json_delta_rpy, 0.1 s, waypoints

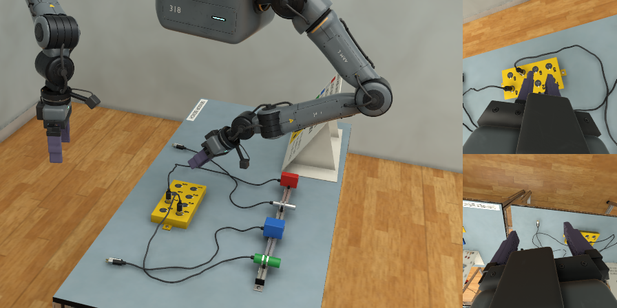R 530 -133 325, 0 1 -100, -88 -47 -1, 94. L 125 40 139, 11 -66 -74, -95 14 -27, 26. Base. Camera 1583 741 1069, -81 -33 -48, -42 91 8

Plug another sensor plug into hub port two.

{"right": {"position": {"x": 0.0, "y": -0.2, "z": -0.4}}, "left": {"position": {"x": -64.2, "y": -31.9, "z": 0.5}, "rotation": {"roll": 7.5, "pitch": -22.1, "yaw": -28.5}, "grip": 0.42}, "base": {"forward": 0.0, "left": -0.1, "turn_left": 0.0}}
